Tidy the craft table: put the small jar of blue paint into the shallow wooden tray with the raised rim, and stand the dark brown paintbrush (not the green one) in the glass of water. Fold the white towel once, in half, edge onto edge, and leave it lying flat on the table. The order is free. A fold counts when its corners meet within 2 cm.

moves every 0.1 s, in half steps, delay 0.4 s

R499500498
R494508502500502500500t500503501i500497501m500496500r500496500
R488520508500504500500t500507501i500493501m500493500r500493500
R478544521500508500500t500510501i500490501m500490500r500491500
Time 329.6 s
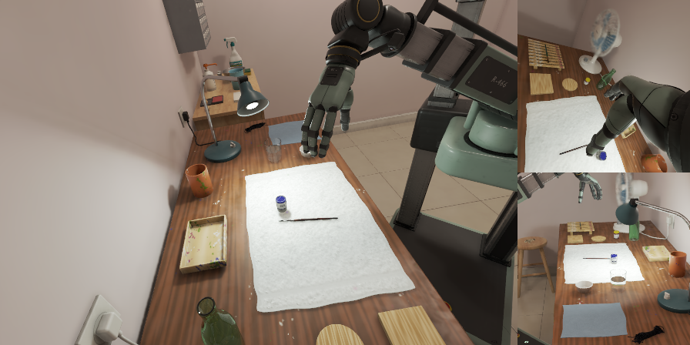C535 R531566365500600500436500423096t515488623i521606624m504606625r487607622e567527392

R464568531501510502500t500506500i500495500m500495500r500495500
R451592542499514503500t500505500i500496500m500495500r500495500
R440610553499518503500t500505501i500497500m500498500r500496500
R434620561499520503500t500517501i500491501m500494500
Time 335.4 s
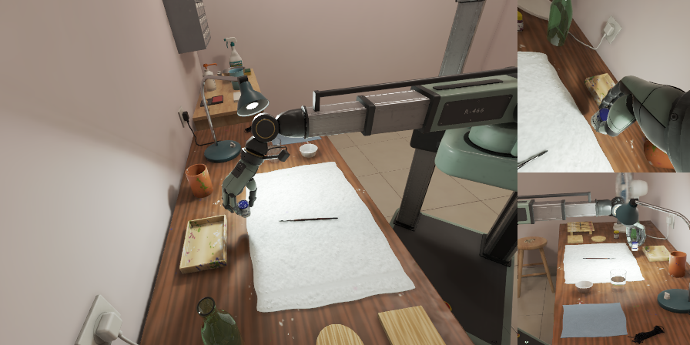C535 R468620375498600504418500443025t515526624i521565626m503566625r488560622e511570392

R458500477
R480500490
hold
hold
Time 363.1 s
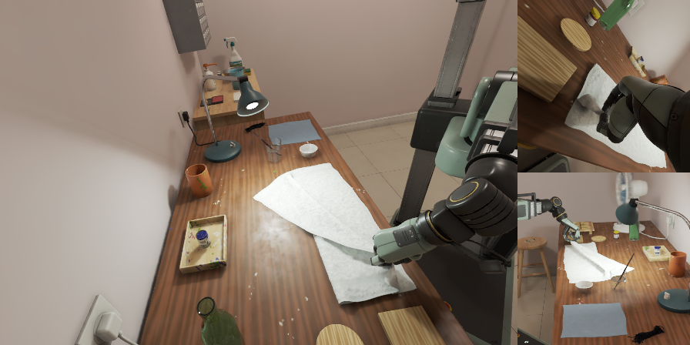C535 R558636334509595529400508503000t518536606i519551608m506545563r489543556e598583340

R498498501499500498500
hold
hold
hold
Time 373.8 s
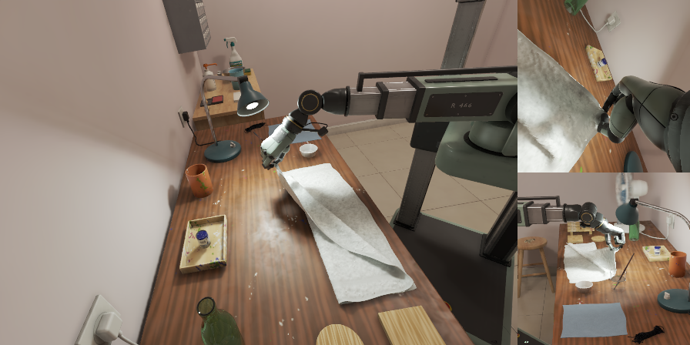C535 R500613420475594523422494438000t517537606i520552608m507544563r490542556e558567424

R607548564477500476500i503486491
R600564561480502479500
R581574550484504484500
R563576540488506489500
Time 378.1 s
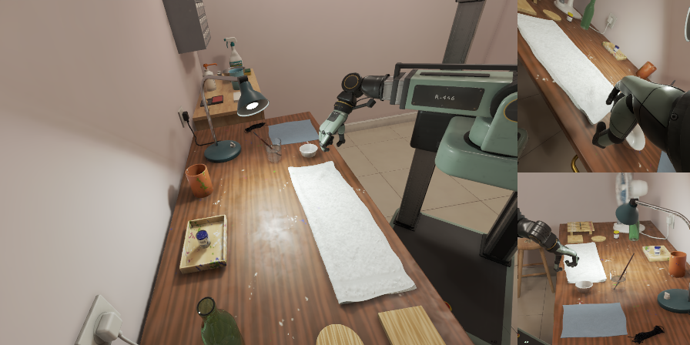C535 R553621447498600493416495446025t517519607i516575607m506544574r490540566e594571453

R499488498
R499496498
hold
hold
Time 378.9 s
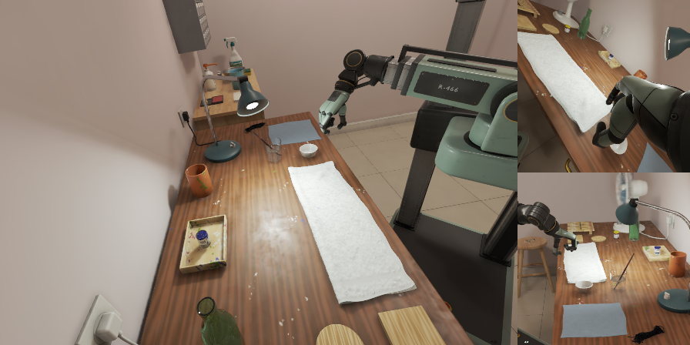C535 R553608447498600493416495446025t517519607i516575607m506544574r490540566e594563453

hold
hold
hold
hold
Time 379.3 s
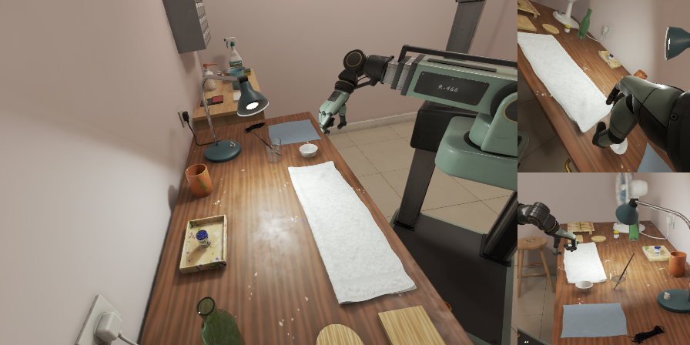C535 R553608447498600493416495446025t517519607i516575607m506544574r490540566e594563453

hold
hold
hold
hold
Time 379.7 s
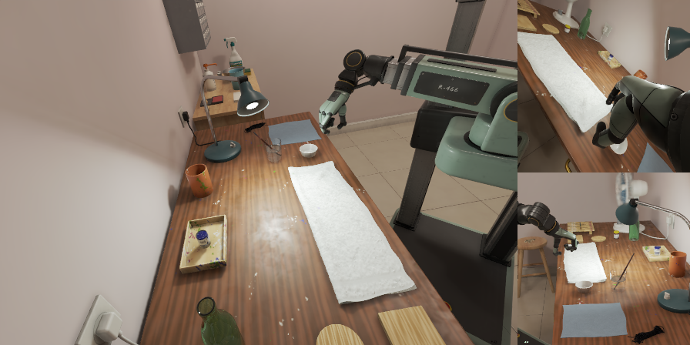C535 R553608447498600493416495446025t517519607i516575607m506544574r490540566e594563453

done
